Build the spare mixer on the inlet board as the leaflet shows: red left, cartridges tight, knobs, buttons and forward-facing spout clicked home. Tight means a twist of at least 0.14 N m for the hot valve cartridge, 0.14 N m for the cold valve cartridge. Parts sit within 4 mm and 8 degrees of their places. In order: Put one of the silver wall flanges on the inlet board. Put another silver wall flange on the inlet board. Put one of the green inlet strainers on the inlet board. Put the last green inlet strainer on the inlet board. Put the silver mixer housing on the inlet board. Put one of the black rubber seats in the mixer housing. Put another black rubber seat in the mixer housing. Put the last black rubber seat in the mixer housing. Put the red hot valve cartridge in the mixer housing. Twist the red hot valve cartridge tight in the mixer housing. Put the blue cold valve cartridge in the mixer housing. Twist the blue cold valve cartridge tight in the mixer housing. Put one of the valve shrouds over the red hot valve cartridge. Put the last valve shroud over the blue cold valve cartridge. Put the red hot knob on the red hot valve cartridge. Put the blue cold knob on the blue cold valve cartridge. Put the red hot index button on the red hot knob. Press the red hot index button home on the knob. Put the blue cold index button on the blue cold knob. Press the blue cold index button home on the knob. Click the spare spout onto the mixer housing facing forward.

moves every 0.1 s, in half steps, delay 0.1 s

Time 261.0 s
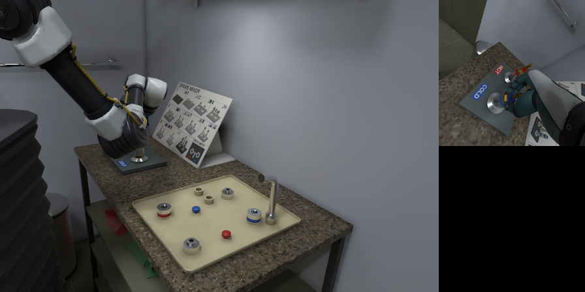C522 R430608525500600499446500584019t516530624i523563625m505565626r490540561l479540555e442575427

R498498498500584498500t500503499i500499499m500498499r500500501l500500501
R498498498500562498500t501499500i500502500m500501500l500500502
R500498498500524498500t503497500i500504500m500502500
R502498498500484498500t503494500i500508500m499504499r500500501
R503498496500452500500t501488500i500513500m500509499r500500502l500500502
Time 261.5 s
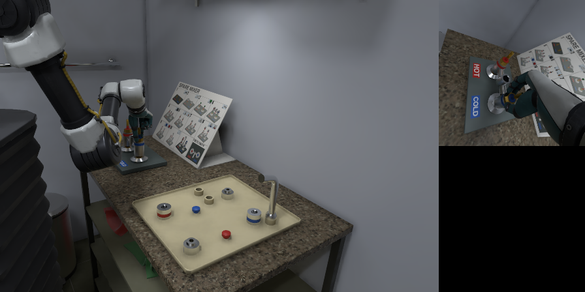C522 R430608525500600500495500600024t515528624i524565625m506569626r490540562l479539556e432580424

R500498498500434500500t500491500
R498496498500426500500t499495500i500505500m501504499r500500502l500500502
R496494499500424500500t499507500i500496500m501495500r500500502l500500502
R496494499500422500500t499506500i500496500m500495500
R496494499500424502500t500505500i500496500m500496500
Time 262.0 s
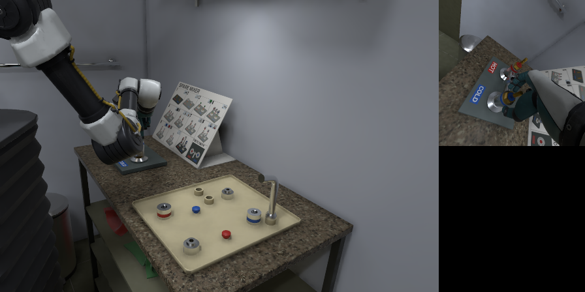C522 R431608525501600500444501583042t515519624i524576625m506576625r490540565l478539559e444574428

R496494499500440502500t500503500i500496500m500495500
R498494500502460502500t500503500i500496500m500495500
R498496498500480500500t500503500i500496500m500495500
R498496498500494500500t500503500i500496500m500495500
Rt500503500i500496500m501500500
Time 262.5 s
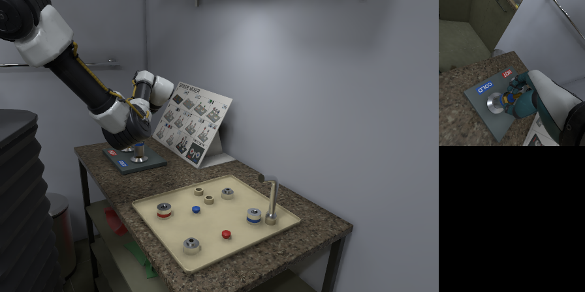C522 R431608525500600500413500549028t515526624i524569625m506568625r490540566l478539560e446568437

Rt500499500i500496500m500501499
Ri500496500
Ri500496500
R498498498500512500500t500506499i500498500m500497500
R498498498500528500500t501514497i499495499m500494499r500500498l501500498
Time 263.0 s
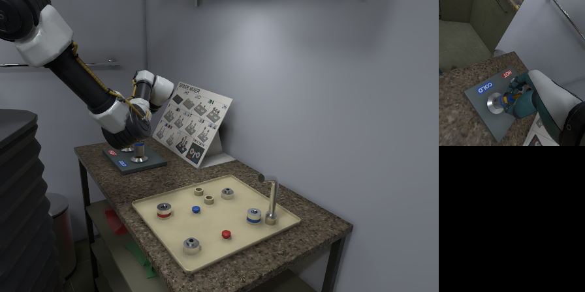C522 R430608525500600500413500550026t515525624i524564626m506568625r490540566l478539560e446569437

R498496498500538500500i499496498r500500497
R496496497500542500500t502514497i499495498m500494498l501500497
R496496499500542500500t504515496i499494497m500493497r500500497
R496496499500540500500i499493498r500500497l501500498
R496496499500540498500t506517495i498492498m499492497r500500497l500500498
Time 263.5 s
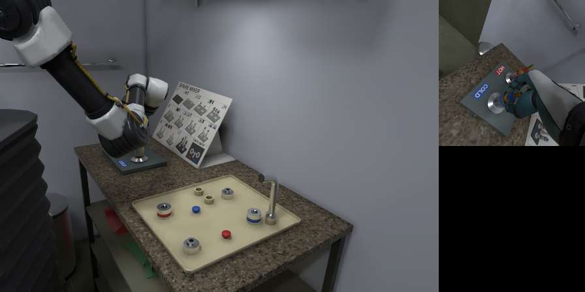C522 R430608525500600499433500574022t512529624i524563625m507567625r490540562l479539557e446572431

R498496500502542498500t507519494i498491498m499491497r500500497l500500498
R498496500502534500500t504517495i498493498l500500498
R500496500500522500500t502510497i499496498m500492497r500501497l500501498
R498496500500516500500t503512496l500501498
R498496500500514498500t503514495i499495498m500490496l500501498
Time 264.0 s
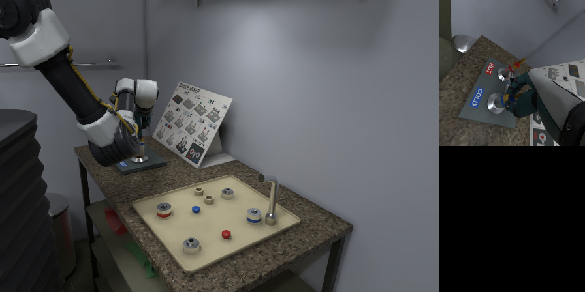C522 R430608525499600500459500591018t515531623i523561624m506567625r491540558l479540553e441576426

R498496498500514498500t504517494i499494498m499489495r499501499
R498496498500514500500m499488495l500501499
R498496498500522500500t504516495r499502499
R500496500500532500500t505516495
R500496498500532498500
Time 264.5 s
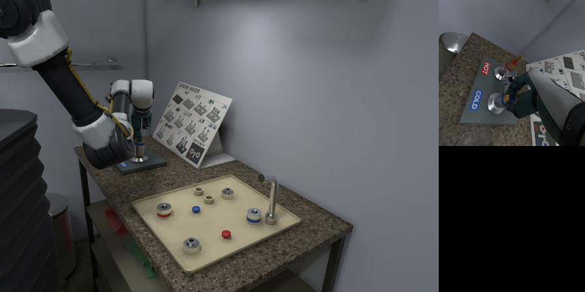C522 R430608525500600500471500596017t513532623i523560624m506568625r490542556l478541551e438577425

R498498498500524498500
R498498498500516500500
R500496498500514500500
R500498498500514500500t507518495i499495499m499484494
R498496498500498500500
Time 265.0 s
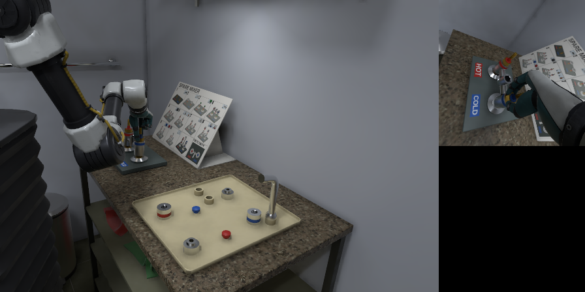C522 R430608525500600500492500600017t512532623i523559624m506569625r490543556l478542551e432580424

hold
hold
hold
Rt508518494m499483493
hold
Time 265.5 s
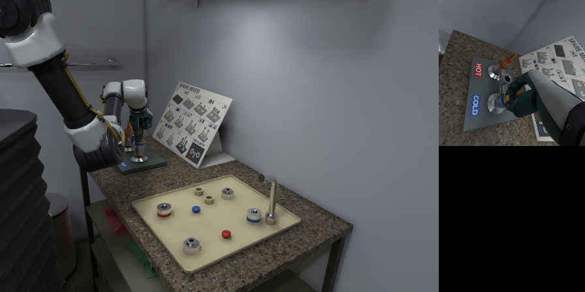C522 R430608525499600500489500599016t513533624i523559624m506568625r490543556l478542551e433579424

R498498498500508498500
R498498498500516498500
R498498498500520498500
R500496498500520500500
R498496498500496500500
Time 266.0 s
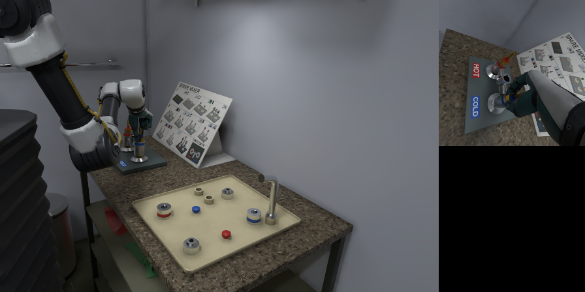C522 R430608525500600500497500600016t513533624i523559624m506568625r490543556l478542551e430580424

hold
hold
hold
hold
R500496498500518500500
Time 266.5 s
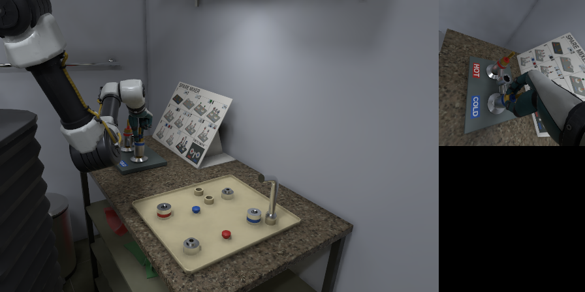C522 R430608525500600500495500600016t514532624i523559624m506568625r490543556l478542551e431580424

R500496498500532500500
R500496498500540498500
R501496496500538498500
R498496498500500500500
Rt510518494i499496499
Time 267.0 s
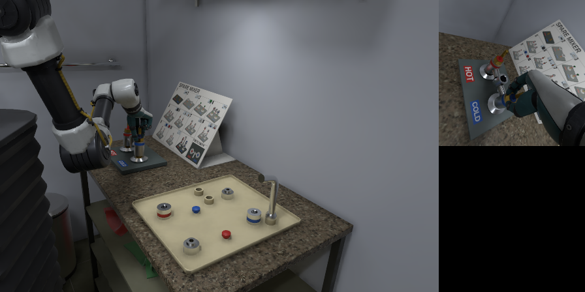C522 R429608526500600500518500598016t512533624i523559624m507569625r490543556l478542551e424581425

Rt504515494i499497499m499481491
Rt496509497i500497499m499481491
Rt494507498
R498496498500500500500
R499496496t494508497
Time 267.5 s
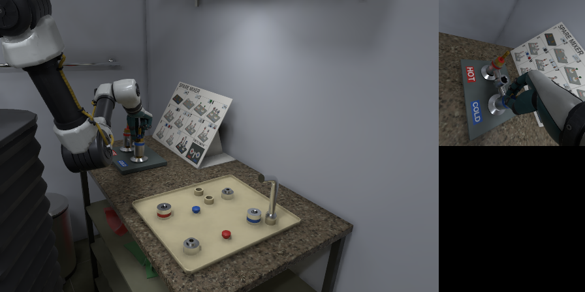C522 R429608526499600500512500599005t522541622i523555623m505566624r490543556l478542551e426581425

Ri499496499m501483493
Rt494509497
Rt493509497i499496499m500482492
Rt494509497m499484493
Rt497504499i500499500m500493498
Rt500499500i500501500m501501500
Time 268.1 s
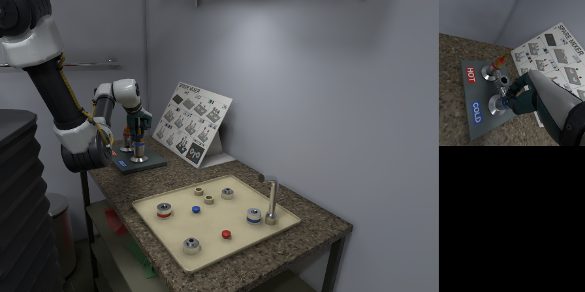C522 R429608526499600500512500599004t521540622i522553623m505565625r490543556l478542551e426581425

Rt500497500i500503500m501503500
Rt500495500i500505500m500504499
Rt496481501i501516501m500513499r500500503l500499501
Rt495480501i501521501m500514499r500499504l501498505
Rt495486501i501519501m500507500r500498507l500499504
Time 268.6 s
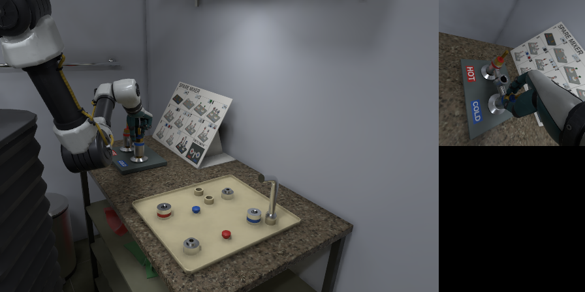C522 R429608526499600500512500599028t520528623i523565624m506576625r490542557l478541552e426581425

Rt496494501i500507501m500497501l500499503
Ri500500501r500501503l500500502
Rr500500502
R501496496500500498500r500500502l501500502
R505496495t500504500i500496500m500496500r500499502l501499503
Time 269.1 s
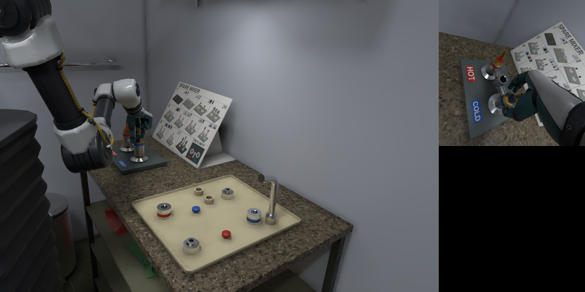C522 R429608526499600500512500599043t515518624i524576625m506576626r490541564l478540557e426581425

R505496495t500505500i500495500m500494500
R503496496t500505500i500495500
Rt500504500i500495500m501494500
Rt500504500i500495500m501494500
Rt500504500i500495500m500499500
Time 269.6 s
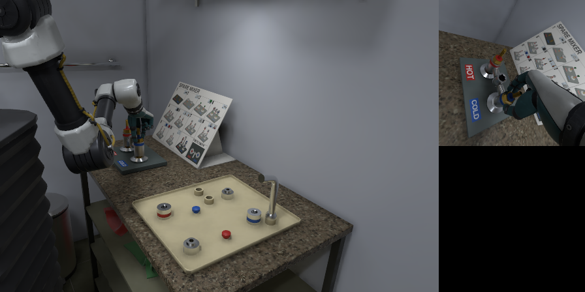C522 R430608525500600500512500599031t515524625i524569625m506570626r490540566l479539560e427581424

Rt500505500i500494500
Rt499505500i500499500
Rt499505500
Rt500502499i499496499m500497499
Rt501510497i499490498m500493498r500500499l500501499
Rt502518494i498486496m500489496r500500497l501500497
Rt502520493i498486496m500489496l501500497
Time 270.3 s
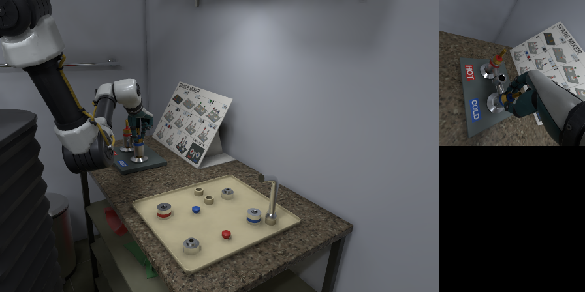C522 R430608525500600500512500599022t515530624i524566626m506567625r490540565l479539559e427581424

Rr500500497l501500497
Rt502514496i499490497m499493498r500500497l501500497
Rt502515495i499489497m499493497
Rt502518495i498488497m499492497r500500497l500500498
Rt502515495i498489497l500500498
R498496498500508498500m500493498r500501497l500501498
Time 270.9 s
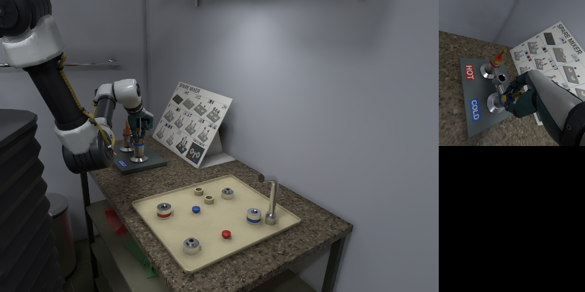C522 R430608525500600500512500599021t515530624i525565626m506567625r490540560l479539554e427581424

R498498498500514498500
R498498498500518500500l500501499
R498498498500520500500m500492497r500501499l500501499
R500496498500520500500t504518494i498488496m500491496
R498496498500520500500t504520493i498487496m500490496r500501499l500501499
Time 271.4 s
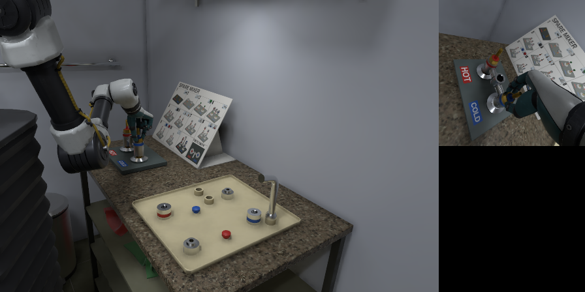C522 R430608525500600500524500597021t514530624i524565626m506567625r490541557l479541552e423582425

R498496498500520500500t505521493i497487496r499501499
R498496498500520500500
R498496498500520498500t507521493r500501499
R498496498500520498500
R498496500500520500500
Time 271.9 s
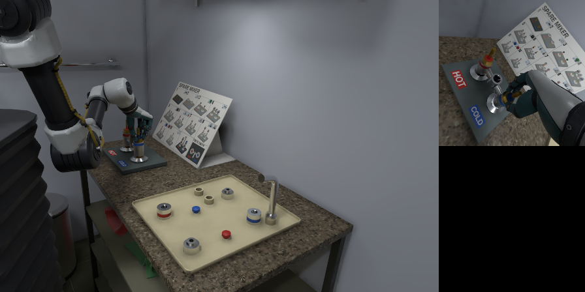C522 R430608525501600500542499591019t512531624i524564626m506566625r490542556l478542551e417582426

R498496500500518500500
R498496500500516500500t510521493
R500496498498512500500
R500496498500508500500
R498496500500506500500
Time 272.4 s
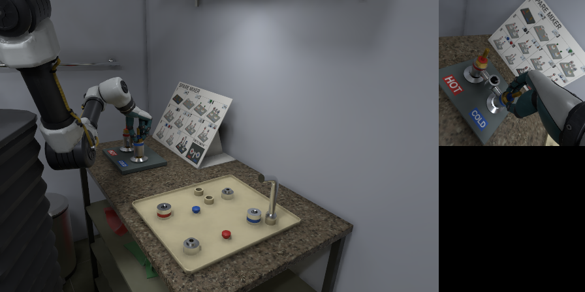C522 R430608525500600500553500585019t511531623i524564626m506565625r490543556l478542551e415582427

R498496498500508500500t512521493i497487496
R498496500500508498500
R498496500500500500500t513521492
hold
Rt514522492
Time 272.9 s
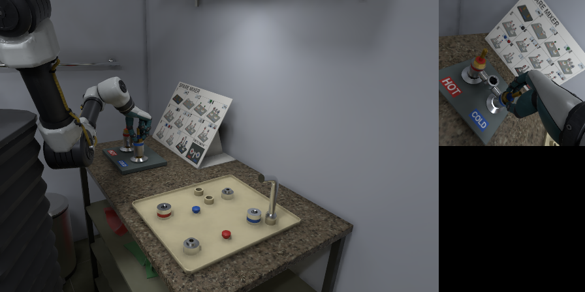C522 R430608525500600500555500583019t511531623i524564626m506565624r490543556l478542551e414582428

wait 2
Rt512519494i497488496m499494498
Rt505508498i499495498m500498499
Rt500499500i500501500m500501500
Rt500497500i500503500m500503500
Rt501496500i500505500m500505500
Rt502489500i500511499m500510500r500500503l500499503
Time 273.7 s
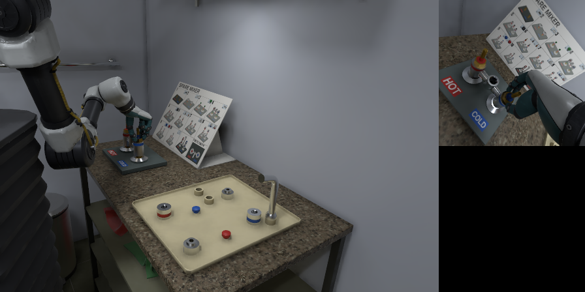C522 R430608525500600500555500583026t511527624i525567626m506568624r490543556l478542551e414581428

R498498498t503489501i499509500m500507501r500499503
Rt503493501i499505500r500498507l501498506
Rt502499500r500499504l500499504
R498490498t501501500r500500504l500500502
R498482498r500500502l500500502
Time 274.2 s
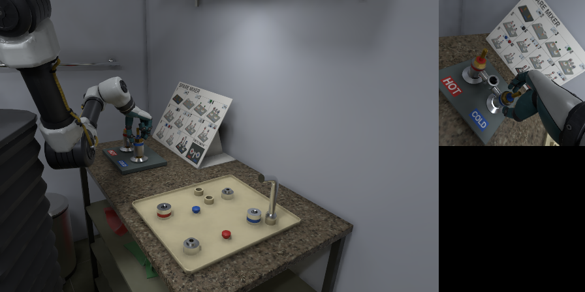C522 R430608525500600500556500583043t515518624i524576625m506575625r490541562l478539557e414581428

R498470500
R498462500r500500502
R513464498500498500500l501500501
R533470496500494500500t500497500i500502500m500503500r500499502l501500501
R562482493500480500500
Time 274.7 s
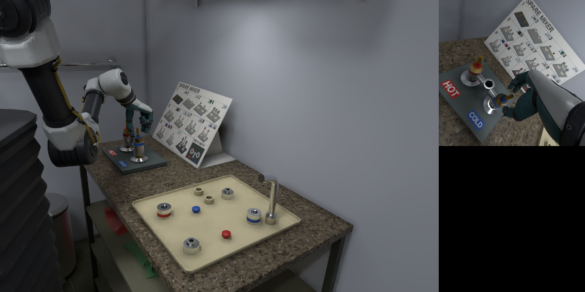C522 R432600525500600500555500584042t515518624i524576625m506575625r490541565l479539559e415581429

R585490491500462500500i500502500m500503500l500500501
R599494489500454500500
R606494488500454500500
R606498488500452500500
R602504487500448500500
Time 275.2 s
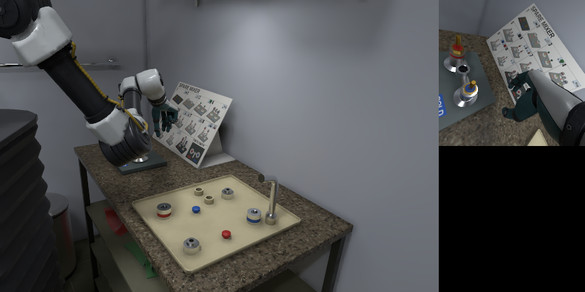C522 R459599523500600499519501598048t515516624i524578625m506578625r490540566l479539560e458568421

R587514491502458500500
R566528493502476500500
R535536496502486500500
R513534498502490500500
R500522500500494500500
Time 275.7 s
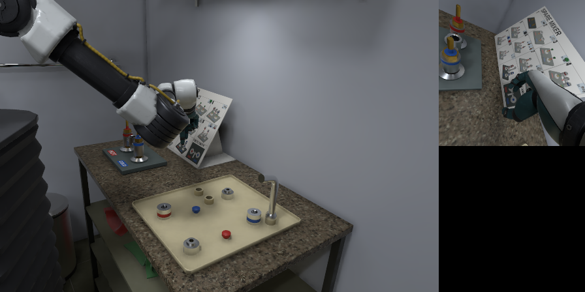C522 R473606521500600500496500600048t515516624i524578625m506578625r490540566l479539560e471557417

R498508500
hold
hold
B500500498
B500500487
B500500471
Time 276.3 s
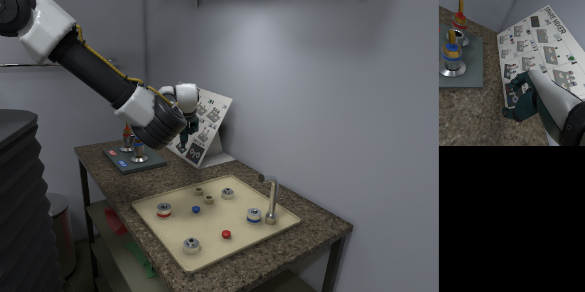C522 R474608521500600500494500600048t515516624i524578625m506578625r490540566l479539560e470558417

B500500455
B500500442
B500500433
B500500430
B500500431
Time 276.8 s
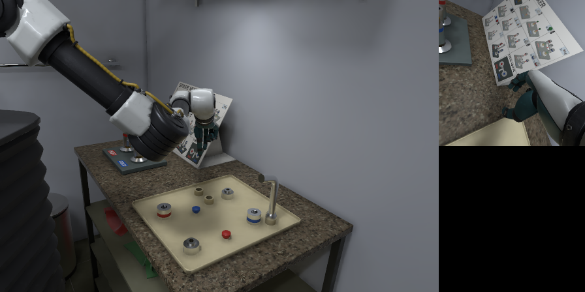C522 R494608501500600500511500599048t515516624i524578625m506578625r490540566l479539560e473558399

B500500437
B500500447
B500500461
R498498502 B500500478
hold
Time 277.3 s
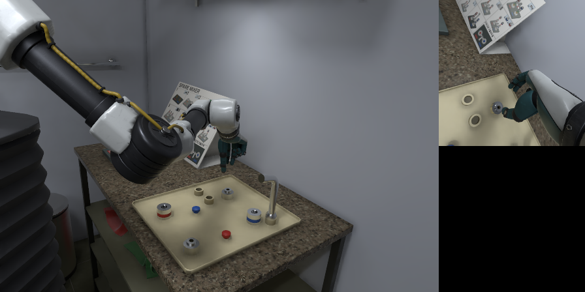C522 R514608472500600500532500595048t515516624i524578625m506578625r490540566l479539560e472558377

hold
hold
hold
hold
hold
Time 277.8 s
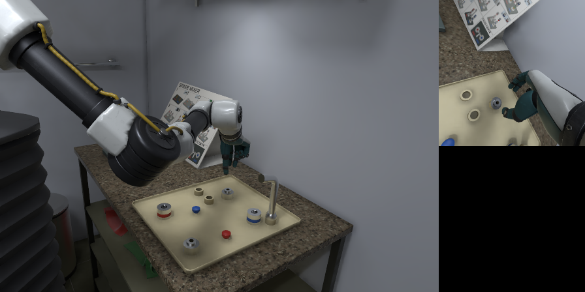C522 R515608470500600500533500594048t515516624i524578625m506578625r490540566l479539560e472558375

R496512499
R496528501
R496536501500498500500
R496534501
R498526502
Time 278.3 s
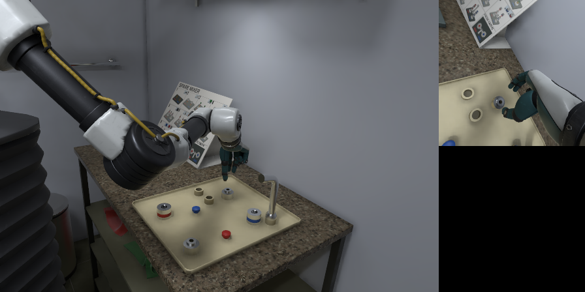C522 R515614470500600500532500595048t515516624i524578625m506578625r490540566l479539560e469561377

R498516500
hold
R496500499
hold
hold
hold
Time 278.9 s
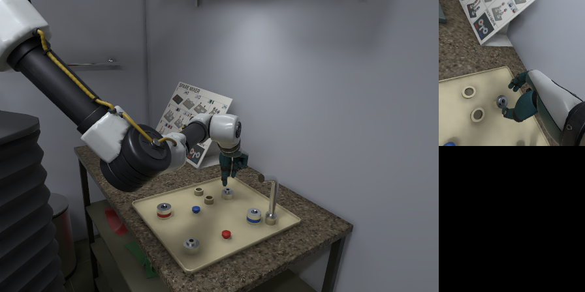C522 R514618471500600500532500595048t515516624i524578625m506578625r490540566l479539560e467563378

R498512498
R498528498
R498542498
R498544500
R498538500
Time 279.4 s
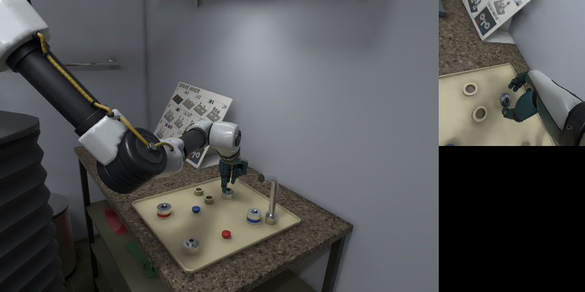C522 R515626470500600500532500595048t515516624i524578625m506578625r490540566l479539560e464566381

R498524500
R498512500
R498504500
R498500500
hold
